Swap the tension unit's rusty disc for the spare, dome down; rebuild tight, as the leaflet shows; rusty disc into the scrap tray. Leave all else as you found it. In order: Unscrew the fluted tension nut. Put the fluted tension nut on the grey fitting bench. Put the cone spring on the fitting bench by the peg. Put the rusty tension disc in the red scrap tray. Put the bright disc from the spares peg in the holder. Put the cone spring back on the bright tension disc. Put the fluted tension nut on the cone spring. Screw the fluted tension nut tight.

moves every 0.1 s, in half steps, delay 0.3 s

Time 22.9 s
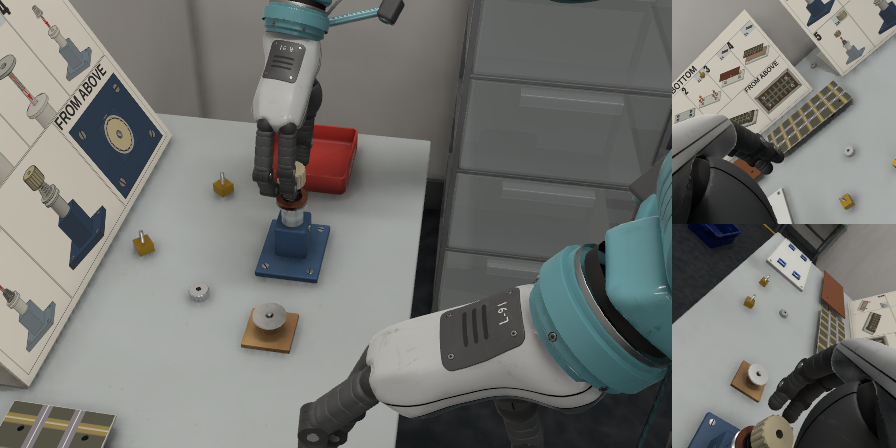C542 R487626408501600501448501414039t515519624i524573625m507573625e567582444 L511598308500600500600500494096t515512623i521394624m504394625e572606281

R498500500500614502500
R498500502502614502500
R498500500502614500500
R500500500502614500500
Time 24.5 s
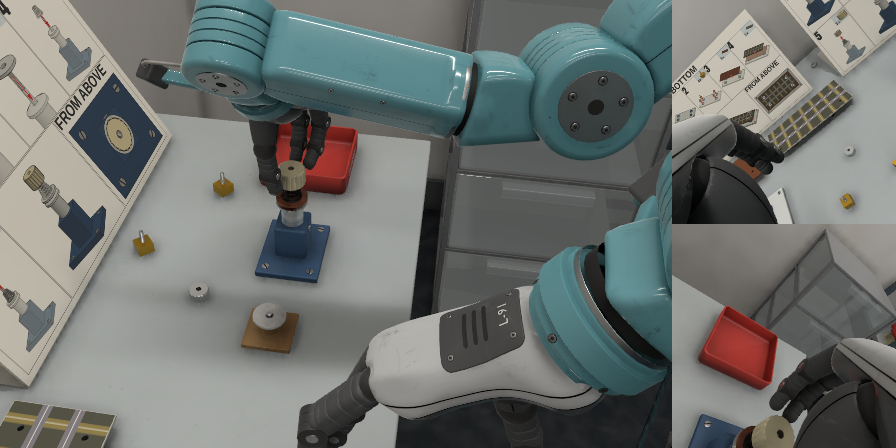C542 R486625408499600499551501586039t515520624i523573625m507574625e546584382 L511598308500600500600500494096t515512623i521394624m504394625e572606281

R498502500500496500500t500501500i500499500m500499500
R500502500498494500500t500505500i500496500m500496500
R502500500498488500500
R500498500500474500500t500504500i500496500m500496500e518526513
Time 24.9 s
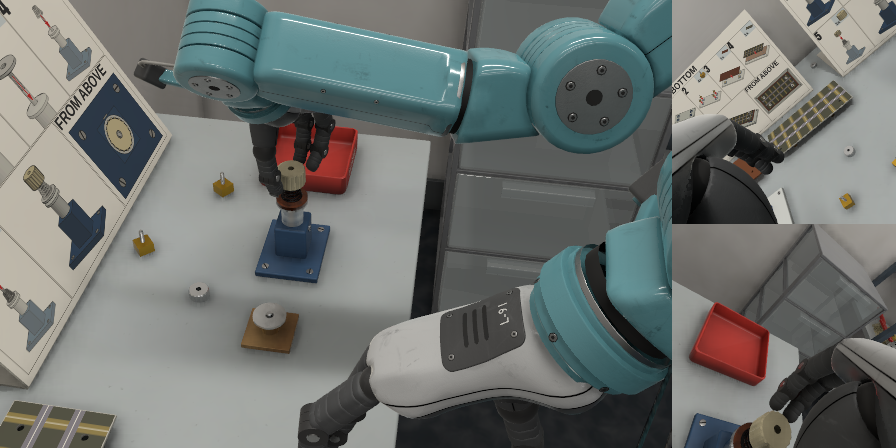C542 R486625408500600501553500584039t515520624i523573625m507574625e545583381 L511598308500600500600500494096t515512623i521394624m504394625e572606281

R498498502502440500500t500504500i500496500m500496500e541554544
R500500502500408500500i500496500m500496500e563570582
R502502498498390498500t500503500i500496500m500496500e573566596
R502504498498386498500t499499500i500496500m500495500
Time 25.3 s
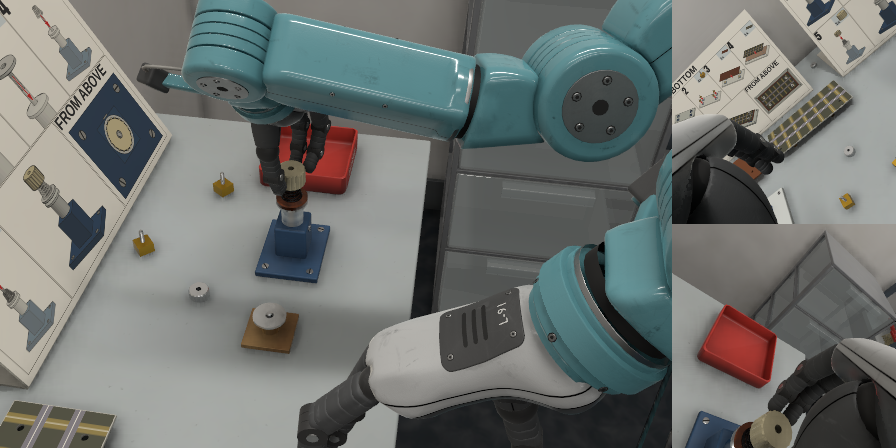C542 R486625408500600500544500590031t515524624i523569625m507569625e548585382 L511598308500600500600500494096t515512623i521394624m504394625e572606281

R500502498498386500500i500498500m500501500e570538587
R498502498498386500500t500506498m500498499e564520602
R501502496498386500500t501512497i499496498m500495498
R500502498498388500500t501516496i499493498m500492497e549490604
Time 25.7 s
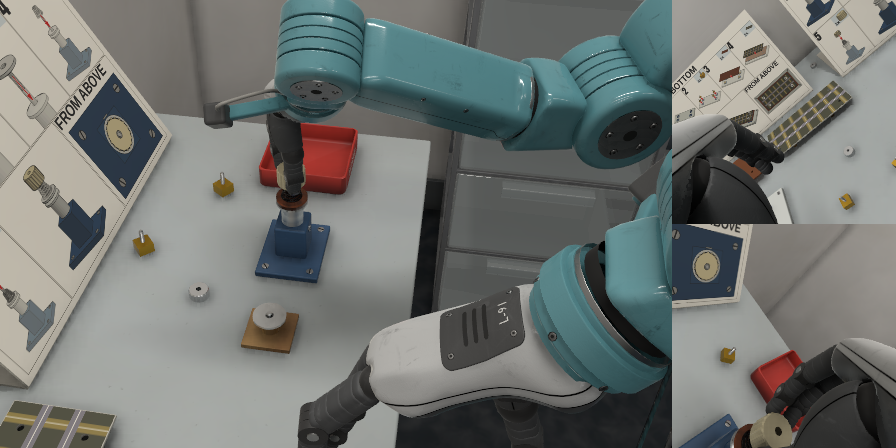C542 R486625408500600500472500596025t516526624i524566625m507566625e562598400 L511598308500600500600500494096t515512623i521394624m504394625e572606281

R500502498498388502500
R500500498498388500500
R500500500498388500500
R498500500496388499500
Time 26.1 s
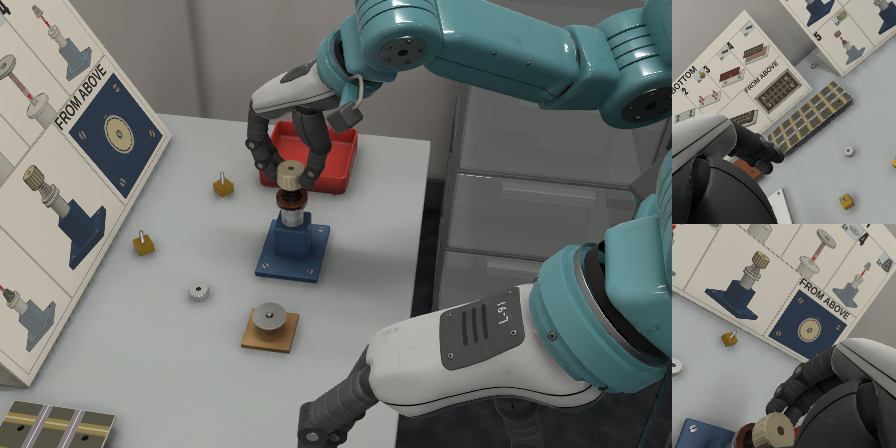C542 R487626408501600501410500543023t515528624i523565625m507566625e573600421 L511598308500600500600500494096t515512623i521394624m504394625e572606282

R500500500496388499500m499493498
R500500500498388500500e450456520
R500500500498386500500
R500500500498386500500
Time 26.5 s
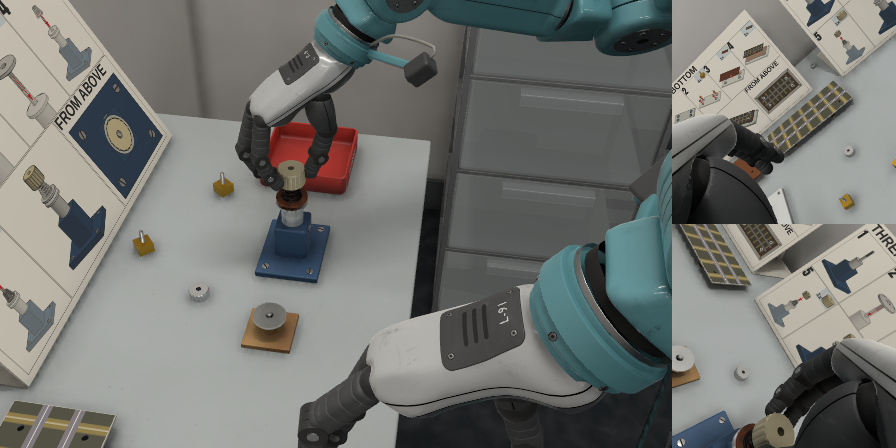C542 R487625408500600501407501462023t514528624i524564625m507565625e575591440 L511598308500600500600500494096t515512623i521394624m504394625e572606281

R498502500498386498500
R498502498500386498500
R498500498500386500500
R498500498500394498500
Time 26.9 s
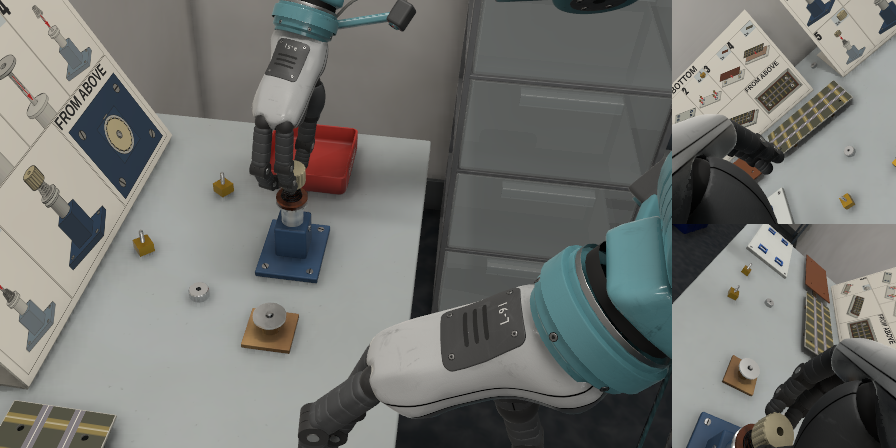C542 R486625409500600500475500403022t515528624i524565625m506565625e556579439 L511598308500600500600500494096t515512623i521394624m504394625e572606281

R498498498502432498500
R501498496502472498500
hold
hold
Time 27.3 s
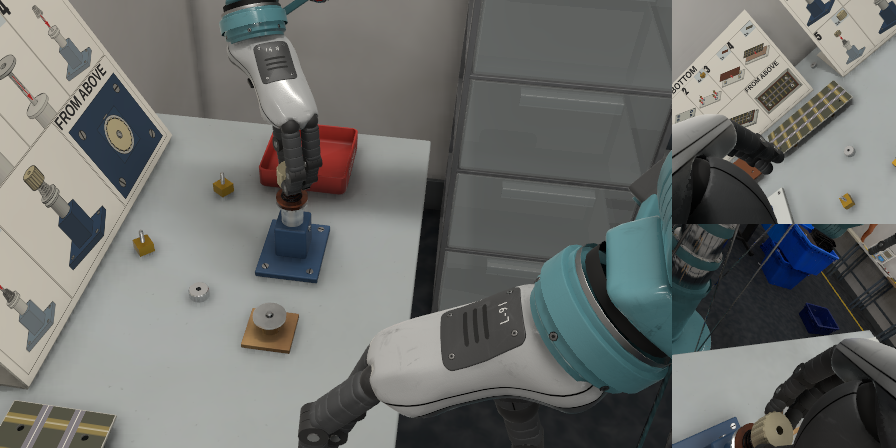C542 R486625409500600499549499413022t516528624i524565625m506565625e539566425 L511598308500600500600500494096t515512623i521394624m504394625e572606281

R498500498502502500500t499510497i499495498m500495498
R498500498500506500500t500504499i500498499m500498499
R498500498500514500500t500499500i500501500m500501500
R498498498500526500500t500499500i500501500m500501500
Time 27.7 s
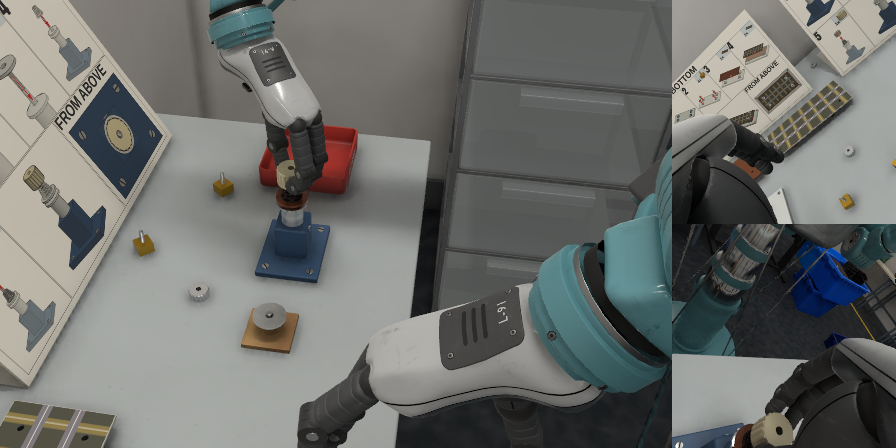C542 R486625409500600500554500416022t516528624i524565625m506565625e538566424 L511598308500600500600500494096t515512623i521394624m504394625e572606281

R498500498500558500500t500498500i500502500m500502500
R500500500500592500500t500498500i500502500m500503500e581554571
R502500502500610500500t500495500i500506500m500506500
R504498501498614500500t499494500i500506500m500506500
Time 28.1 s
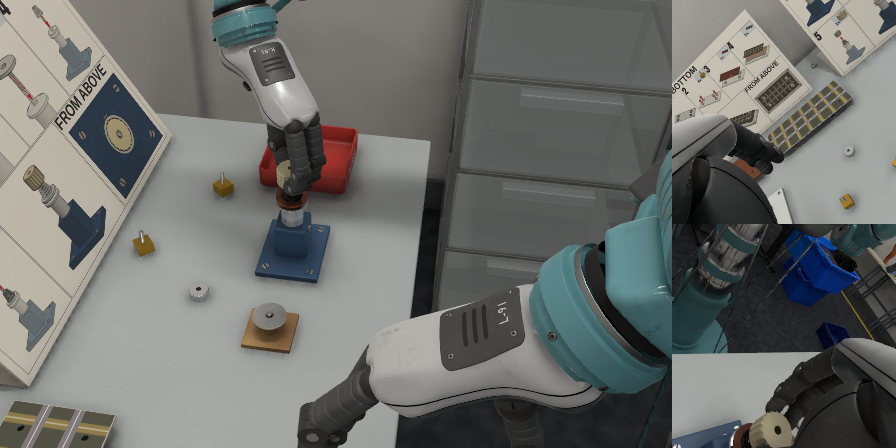C542 R486625408500600500545500411026t516526624i524566625m506566625e540568427 L511598308500600500600500494096t515512623i521394624m504394625e572606281

R502500498498614500500t499496500
R500500500500614500500t499499500
R500500500500614502500m501501500
R500500500500612502500
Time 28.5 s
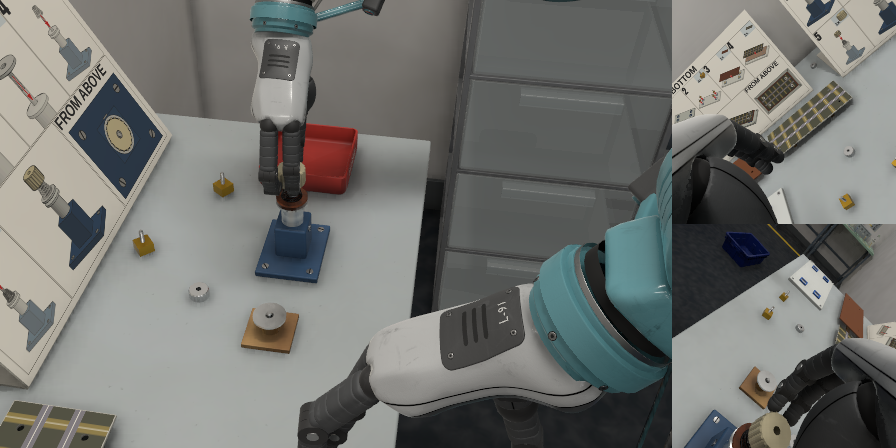C542 R486625408501600501463501407038t516520624i524572625m506572625e564581443 L511598308500600500600500494096t515512623i521394624m504394625e572606281

R500500498500612502500e534548465
R500500498500614502500
R500502500500614502500
R500502500502614500500
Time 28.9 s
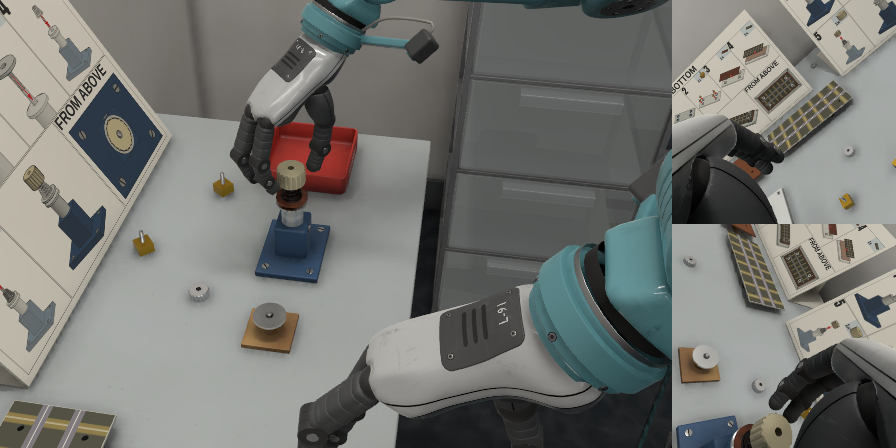C542 R486625408501600501411501455039t515520624i524573625m506574625e573586444 L511598308500600500600500494096t515512623i521394624m504394625e572606281

R500502500502616498500
R500502500502616498500
R500502500502614498500
R500502498502614498500e433484405
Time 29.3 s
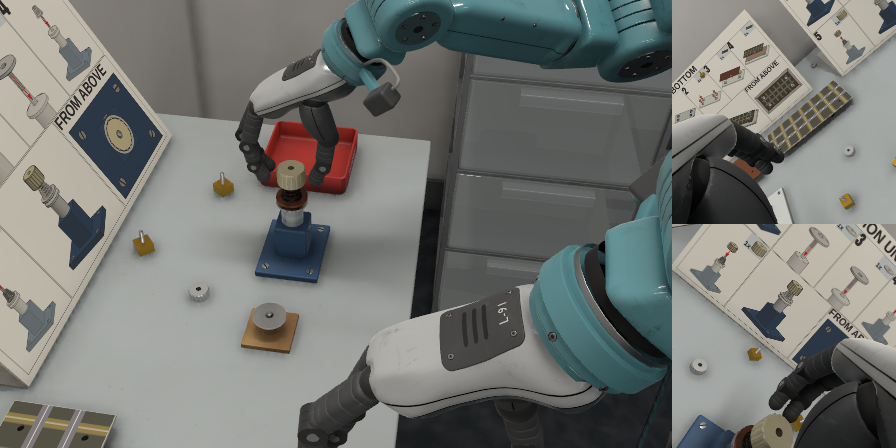C542 R486625408500600499407500536039t515520624i524573625m507574625e574597429 L511598308500600500600500494096t515512623i521394624m504394625e572606281

R500500498502614498500
R498498500502614498500e430458376
R500498500500614498500e428438362
R506502491499604496500e427418392
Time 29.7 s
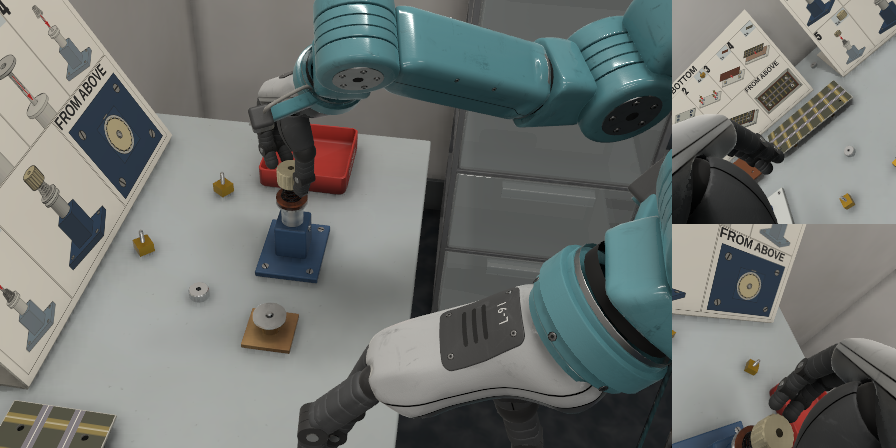C542 R486625408499600499465501594039t515520624i524573625m507574625e562598407 L511598308500600500600500494096t515512623i521394624m504394625e572606281

R504502489501564496500e451438445
R502502490503522496500
hold
hold
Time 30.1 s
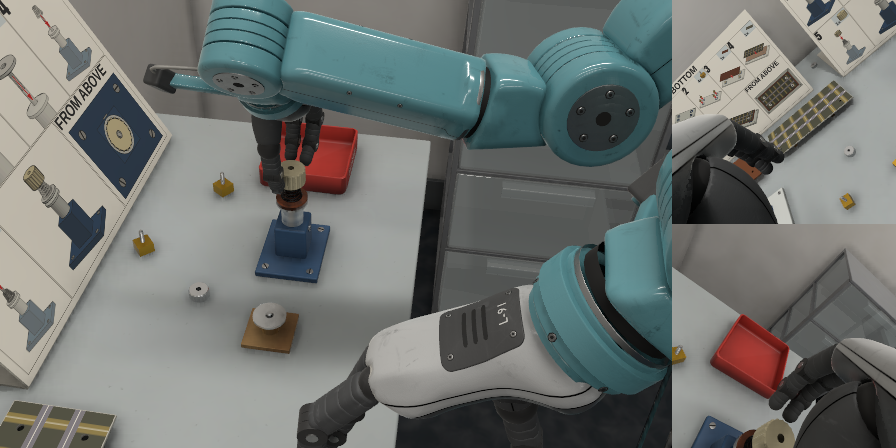C542 R486625409499600499545501589039t515520624i524573625m507574625e547586384 L511598308500600500600500494096t515512623i521394624m504394625e572606281

hold
hold
R500500498498498500500t500504500i500496500m500496500
R502500498498496500500
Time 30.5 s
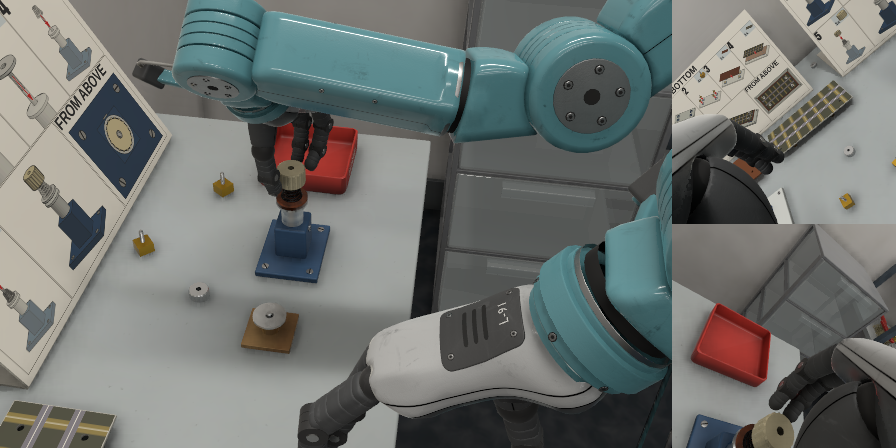C542 R486625408500600501553500585039t515520624i524573625m507574625e545582382 L511598308500600500600500494096t515512623i521394624m504394625e572606281

R502500498500488500500t500504500i500496500m500496500
R500500500500474500500t500504500i500496500m500496500e520526514
R500500502500440500500i500496500m500496500e543554544
R499500504500408500500t500503500i500496500m500501500e565570582
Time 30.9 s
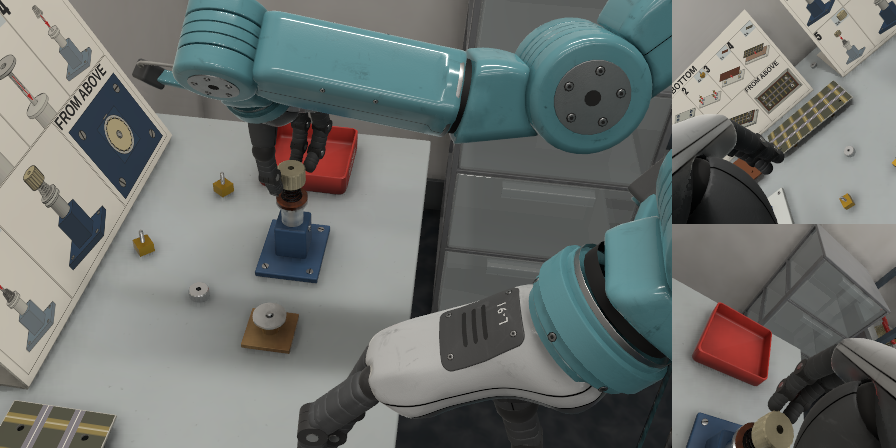C542 R486625408500600500552500585033t515523624i524571625m507571625e545583381 L511598308500600500600500494096t515512623i521394624m504394625e572606281

R500502500500390500500t500499500i500496500e573566596
R502502498500386500500i500496500
R500502498498386500500i500498500e570536587
R500500498498386500500t500506499i499498499m500497499e562518602
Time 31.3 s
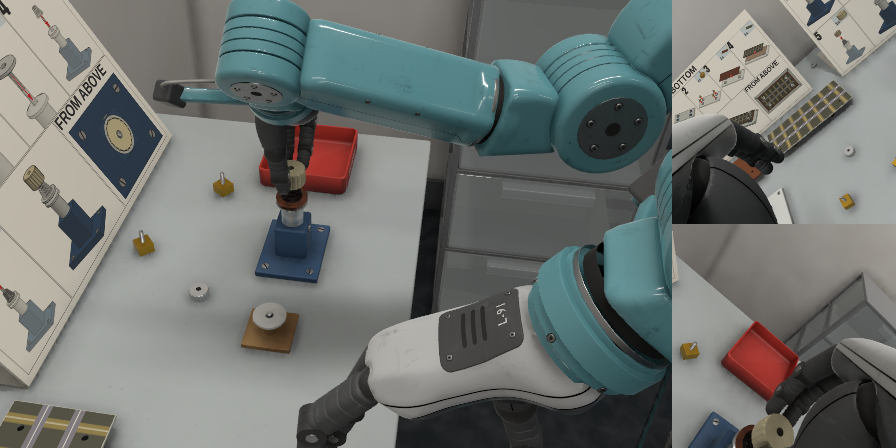C542 R486625408500600500503500600027t516526624i524565625m507568625e558596396 L511598308500600500600500494096t515512623i521394624m504394625e572606281

R500500500498388500500t500512498i499495499m499494499
R500500500498388500500t501516496i498493498m499493498e547490605
R500498500498388500500i499492497
R500498502498386500500t501514496i499491497m500494498
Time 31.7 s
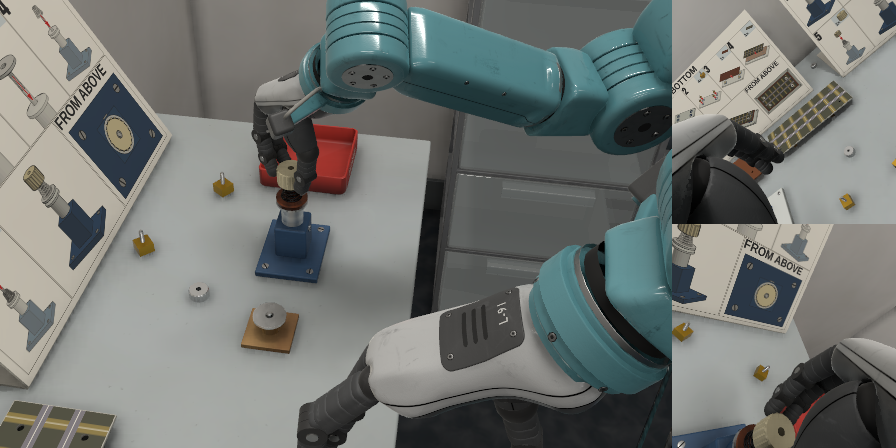C542 R486626408500600500427500569025t516527624i524565625m507568624e571601416 L511598308500600500600500494096t515512623i521394624m504394625e572606281

R500498502498386502500m500493498
R497498504496388501500
R497498504496390499500i498493498
R497496504496390499500
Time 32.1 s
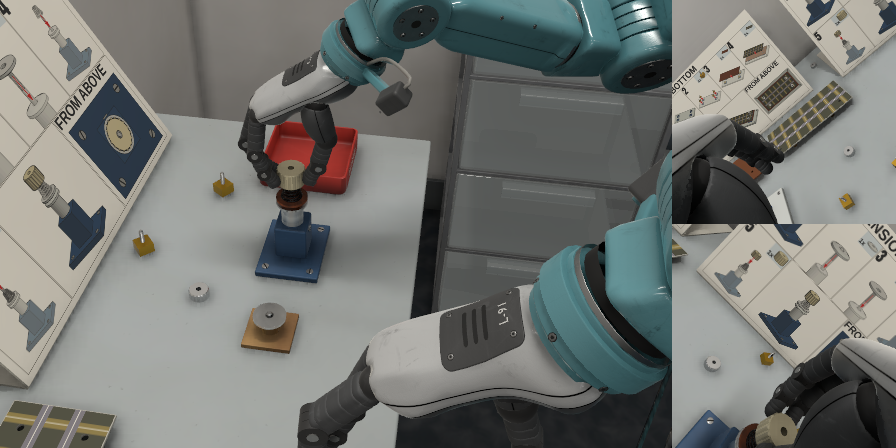C542 R487626408501600501400501503022t515529624i524564625m506567624e576596432 L511598308500600500600500494096t515512623i521394624m504394625e572606281

R495496503498388500500e432460494
R493498503498388502500
R494498499498386502500
R494498499498386500500
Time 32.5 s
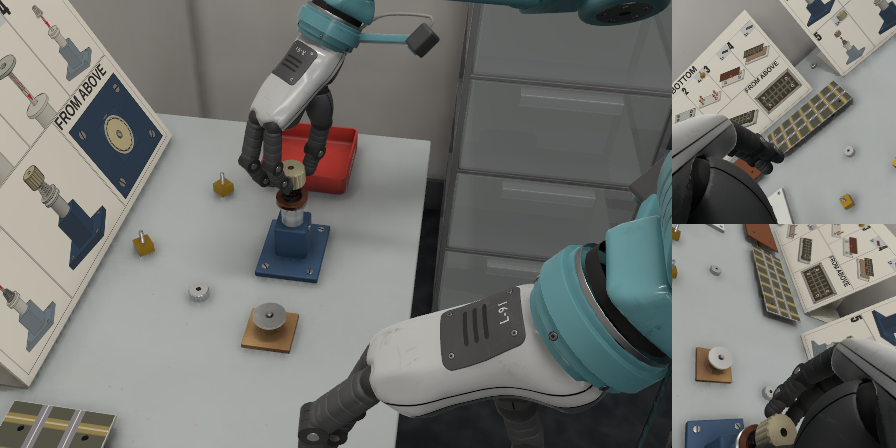C542 R487626408501600501430501428021t516529624i524563625m506566624e570585443 L511598308500600500600500494096t515512623i521394624m504394625e572606281

R494498499500388500500t498515496m501495499
R494498497500396500500
R495496495500432500500
hold
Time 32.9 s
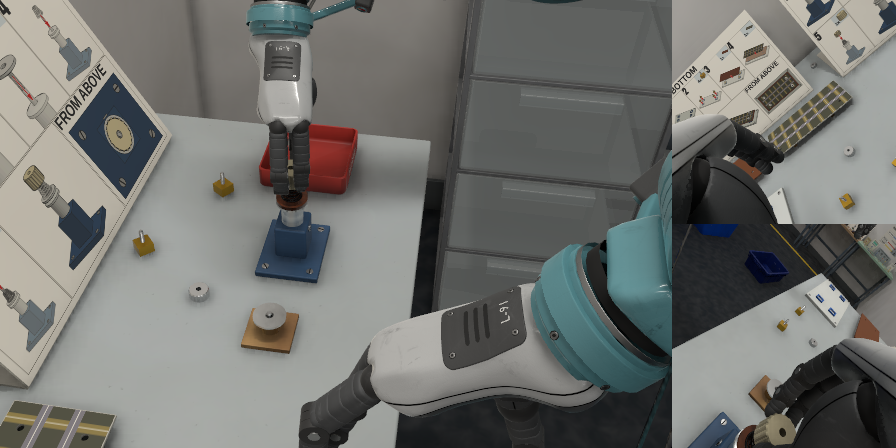C542 R487626409500600500517500401021t517528624i524563625m506566624e546572432 L511598308500600500600500494096t515512623i521394624m504394625e572606281

R497498495
hold
R500500500500500500500
Rt497515496i499494499m500495498
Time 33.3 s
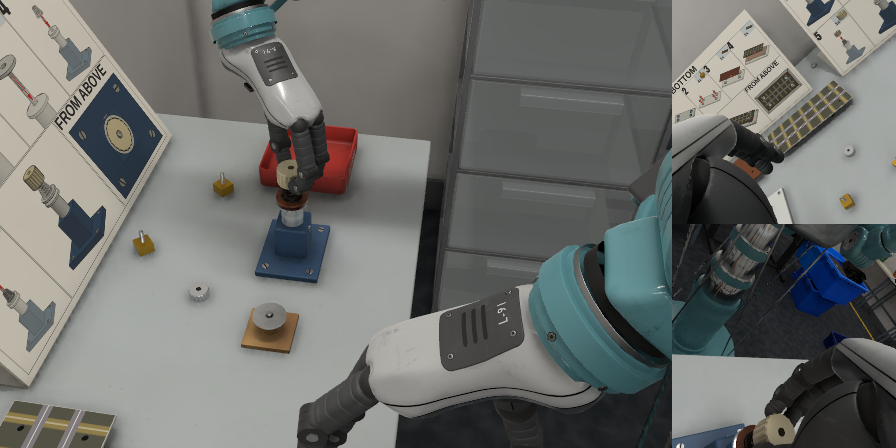C542 R487625409500600499554500416022t517528624i524563625m507566625e539566425 L511598308500600500600500494096t515512623i521394624m504394625e572606281

R498500498
hold
Rt499512497
R497498495500502500500t499505499i500498499m500498499
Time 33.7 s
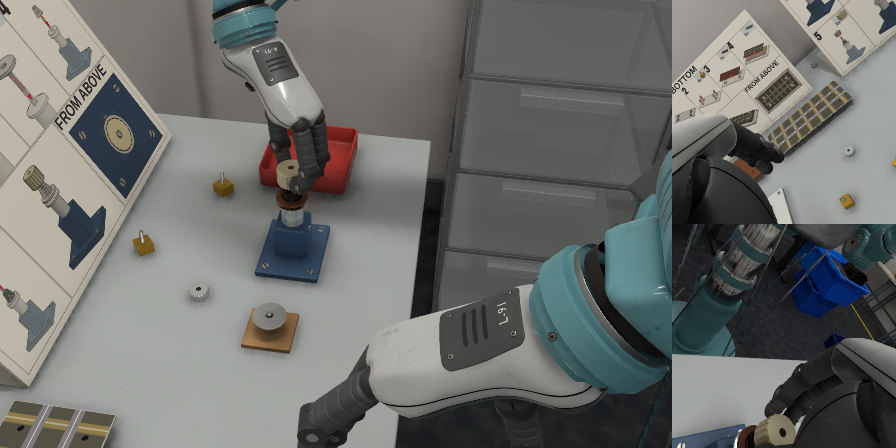C542 R487625409500600499555500416022t516528624i524563625m507566625e539566425 L511598308500600500600500494096t515512623i521394624m504394625e572606281

R493498493502506498500t500499500i500501500m500501500
R493498493502512498500
R495498495500522500500t500499500i499502500m500502500
R498500498500554500500t499499500i499502500m500503500
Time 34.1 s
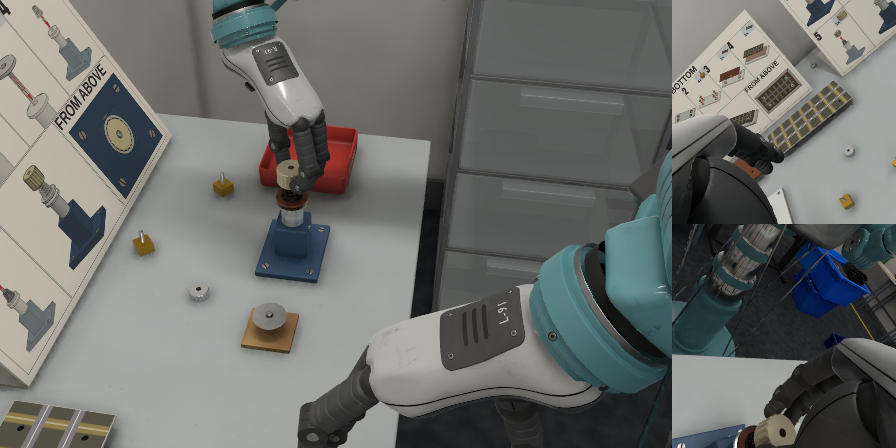C542 R487625409500600499554499416022t515528624i524563625m507566625e539566425 L511598308500600500600500494096t515512623i521394624m504394625e572606281

R498500500500588500500t499497500i500505500m500505500
R500498502500608500500t499494500i500509500m500505501
R502498502500614500500t499494499i500507500m500503500
R500500502500614502500t500497500m500502500
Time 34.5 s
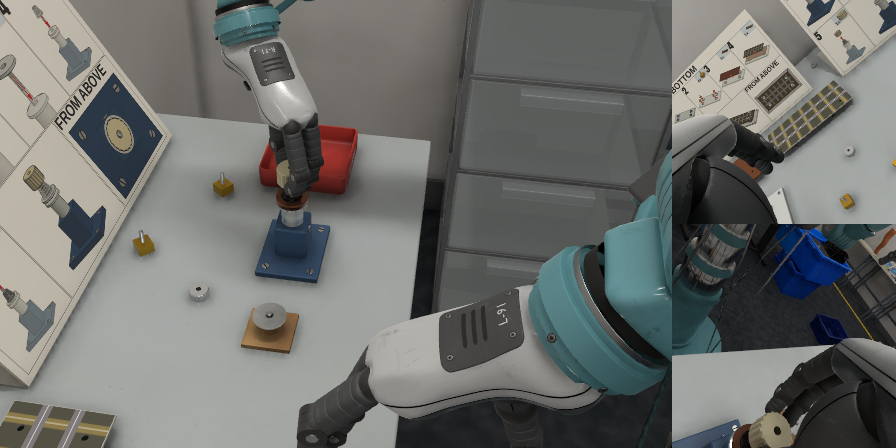C542 R486625408501600500528500404029t516524625i524566625m507569625e547574432 L511598308500600500600500494096t515512623i521394624m504394625e572606281

R498500502500614502500
R498498500500614502500t500501500
R500498498500614502500
R500500498500614502500
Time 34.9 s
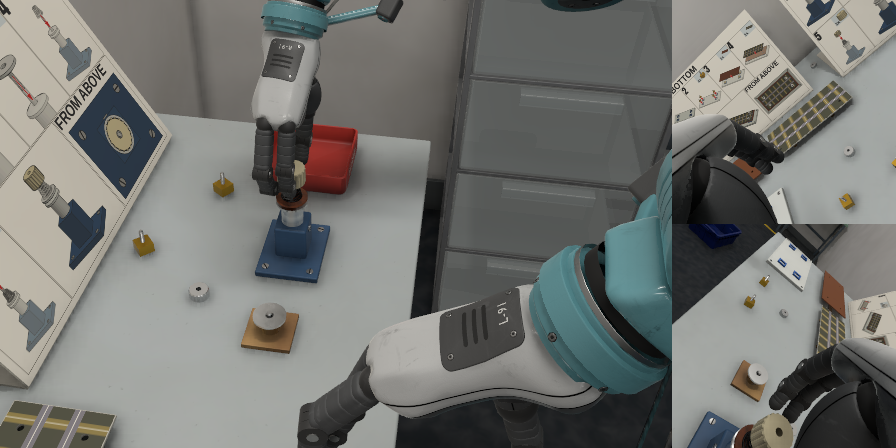C542 R486625408501600501458501409040t515519624i524574625m507573625e563582441 L511598308500600500600500494096t515512623i521394624m504394625e572606281

R500500500500614502500
R498500502500614502500
R498500500500614500500
R500502500502614498500
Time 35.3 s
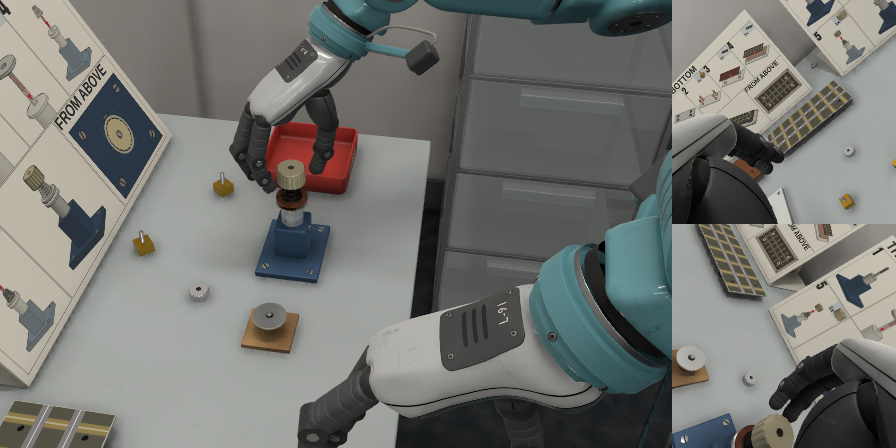C542 R487625408501600500402501481040t515520624i524574625m507574625e576592437 L511598308500600500600500494096t515512623i521394624m504394625e572606281

R500502500502614498500
R500502500502614498500
R500500498502614498500
R500500498502614498500
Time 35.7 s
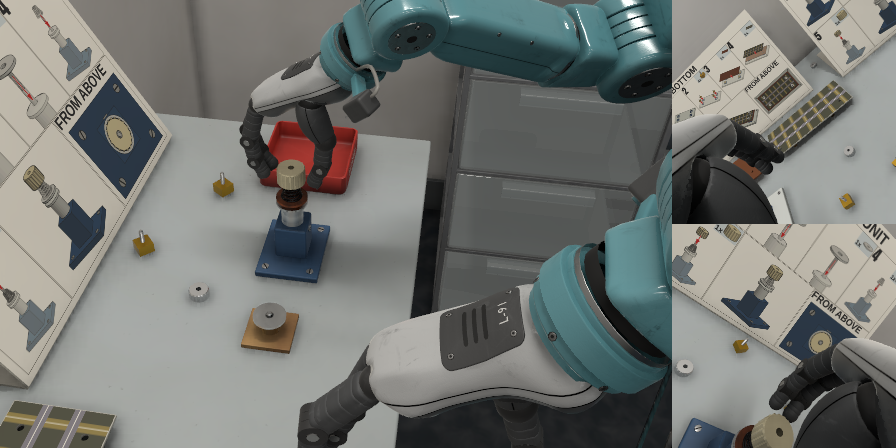C542 R487625408500600499414501551040t515520624i524574625m507574625e572599423 L511598308500600500600500494096t515512623i521394624m504394625e572606281

R498498500502616498500e427456392
R498498500502616498500e424436377
R501500494501610496500e421416391
R504502489501572496500e444432436
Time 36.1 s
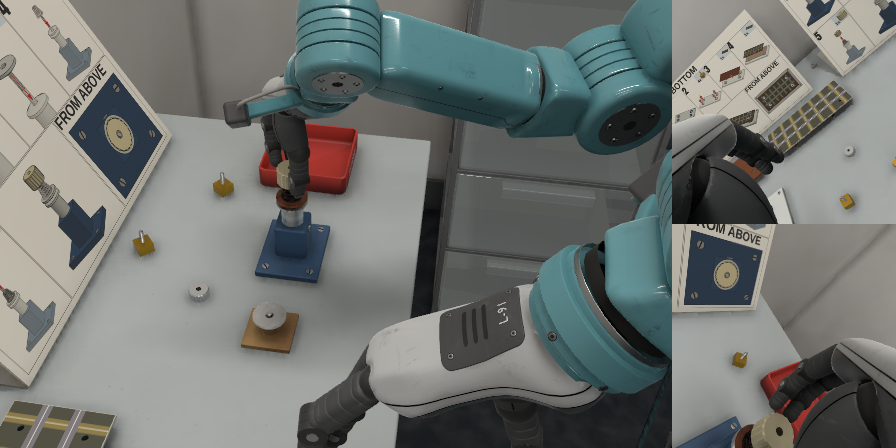C542 R486625408499600499491501600040t515520624i524574625m507574625e556595396 L511598308500600500600500494096t515512623i521394624m504394625e572606281

R504500489501528496500e476468476
hold
R500500498
Rt500501500i500498500m500499500
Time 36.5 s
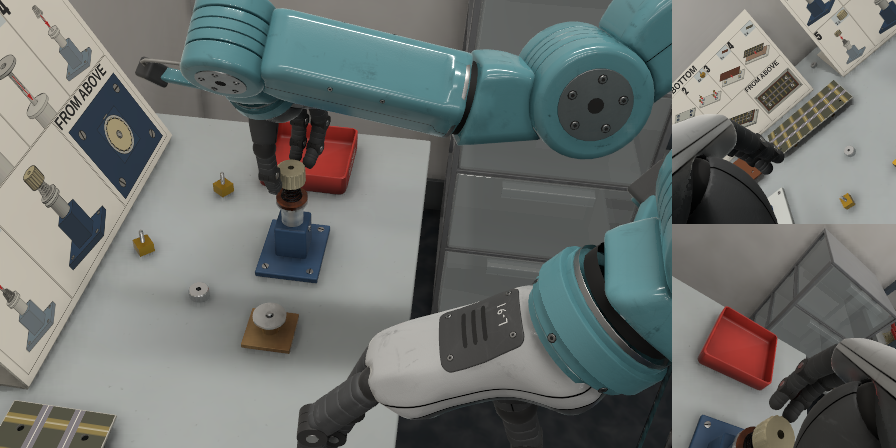C542 R486625408499600500551501586040t515520624i524574625m507574625e546583382 L511598308500600500600500494096t515512623i521394624m504394625e572606281

R498500498500498500500t500505500i500495500m500495500
R498498500500496500500i500495500
R498498500500488500500t500504500i500495500m500495500
R500500500500480500500t500503500i500495500m500495500e514520511
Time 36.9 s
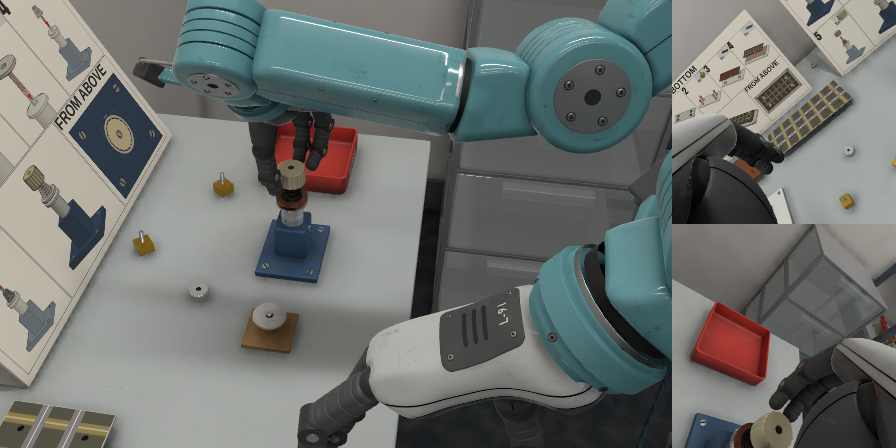C542 R486625408500600500553500585039t515520624i524574625m507574625e545582381 L511598308500600500600500494096t515512623i521394624m504394625e572606281

R500500502500450500500t500503500i500495500m499500500e539548535
R498500502500412500500t500504500i500499500m500501500e561570573
R500502498500390500500t500501500e573570594
R502504498500386498500t500504499i500497499m500496499
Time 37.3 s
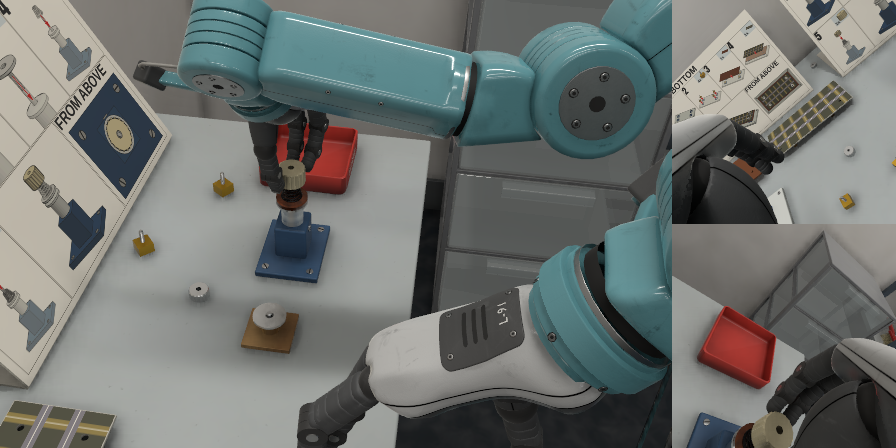C542 R486625408500600500546500589029t515525624i524568626m507568625e547584382 L511598308500600500600500494096t515512623i521394624m504394625e572606281

R502502498498388498500t500509497i499493498m500493498e571540585
R500500500498388500500t500514496i499491498m500491497e564524600
R500500502498386500500i499493498
R502500502498386500500t500513497e553494606
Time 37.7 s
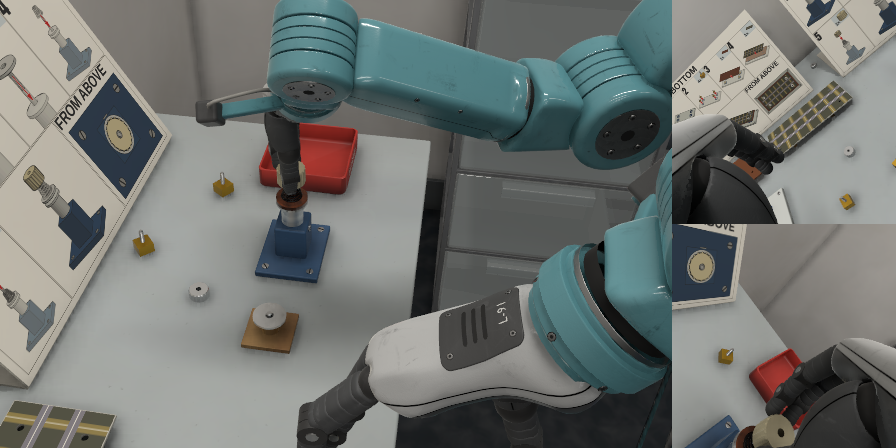C542 R486625408500600501466499594024t516527624i524565625m506568625e564600403 L511598308500600500600500494096t515512623i521394624m504394625e572606281

R502500502498388502500
R499500504498388502500
R499500504498388500500
R499500506498388500500
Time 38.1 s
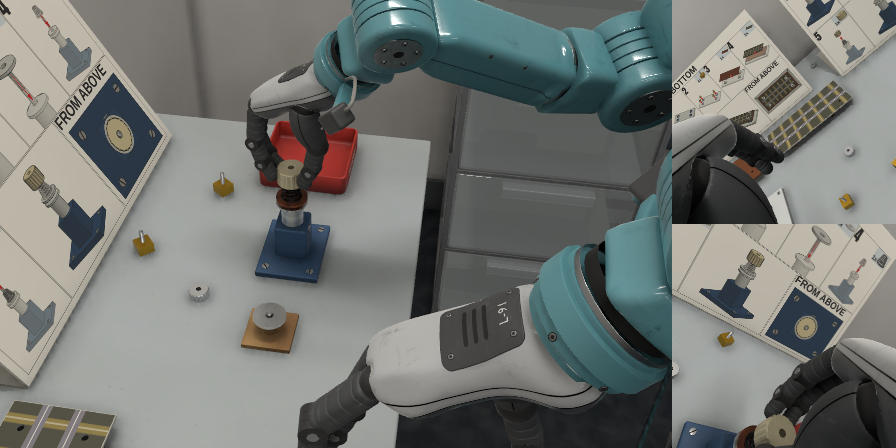C542 R486625407501600501412500547022t516528624i524563625m507567625e573600420 L511598308500600500600500494096t515512623i521394624m504394625e572606281

R497500506496388499500
R495498505496388499500e451452526
R495500503498388500500
R493500503498388502500
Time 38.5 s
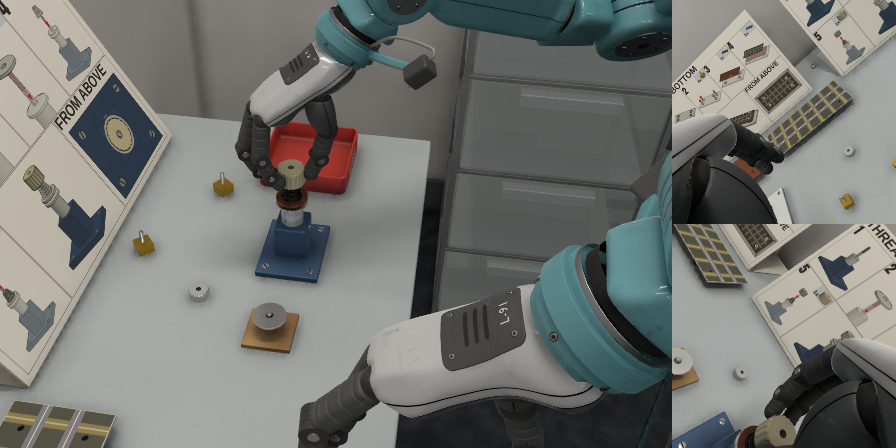C542 R487625408501600501410501456022t516528624i524562625m507566625e573588441 L511598308500600500600500494096t515512623i521394624m504394625e572606281

R494500501498388500500
R494500499498388500500
R494502499498388500500
R494502497498390500500
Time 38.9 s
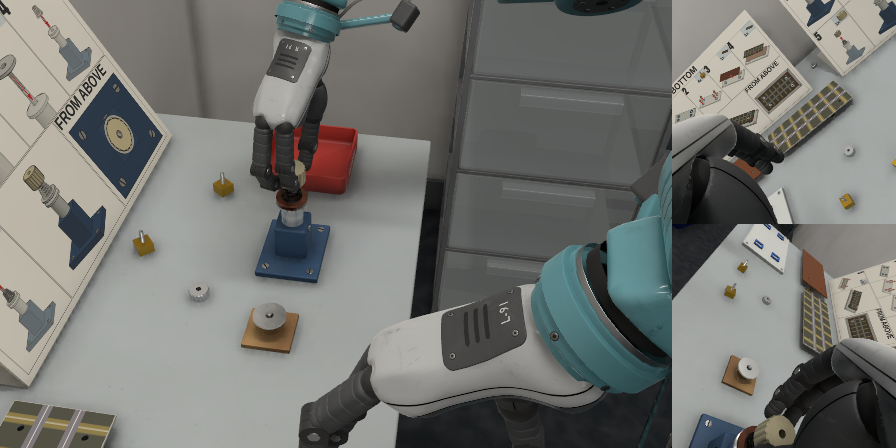C542 R487625408500600501462501408022t517528624i524562624m507566624e562582441 L511598308500600500600500494096t515512623i521394624m504394625e572606281

R494500497500424500500
R495500495500468500500
R495500495t497515496m499495499
hold
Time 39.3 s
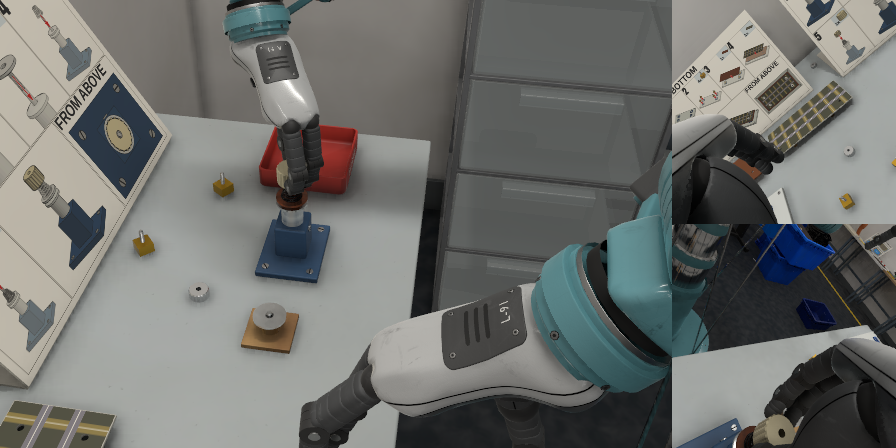C542 R487625409500600500548500412022t518528624i524562625m507565624e539567425 L511598308500600500600500494096t515512623i521394624m504394625e572606281

R498500500500500500500
hold
hold
hold
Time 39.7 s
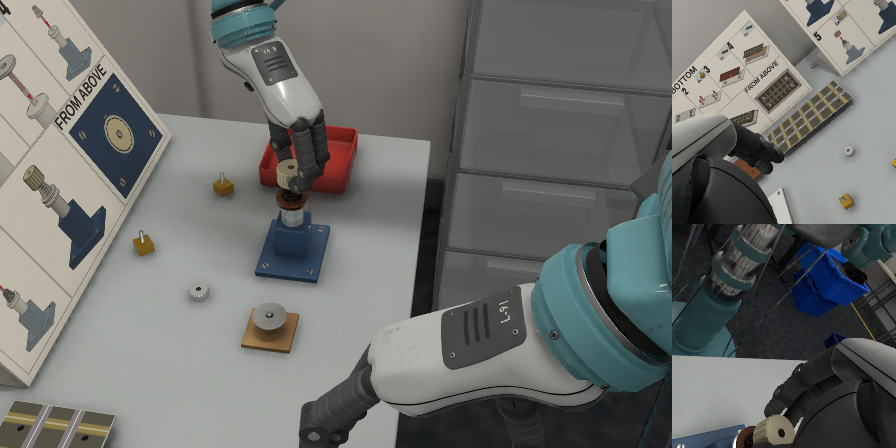C542 R487625409500600500554500416022t518528624i524563625m506566625e538566424 L511598308500600500600500494096t515512623i521394624m504394625e572606281

R500500500500500500500
hold
hold
hold
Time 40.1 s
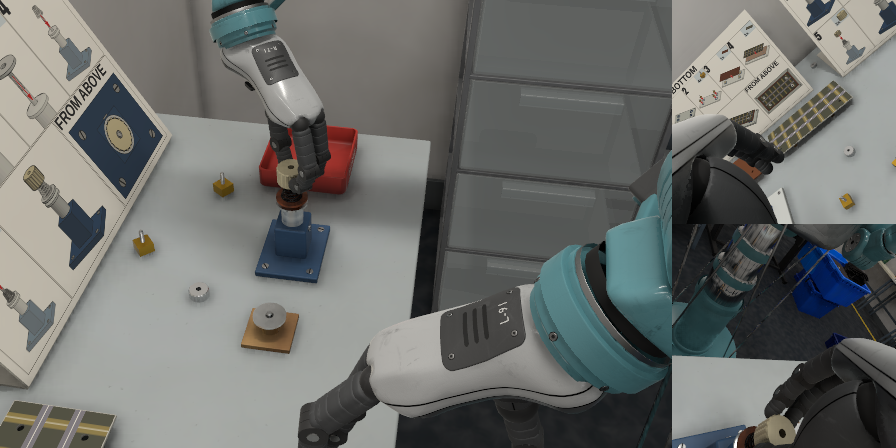C542 R487625409500600500555500416021t517528624i524563625m506566625e538566425 L511598308500600500600500494096t515512623i521394624m504394625e572606281

hold
R500500500
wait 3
R496500497500502500500t499509498i499497500m500495499
R493500495500506500500t500502500i500499500m500499500
R495500495500514500500t500499500i500501500m500501500
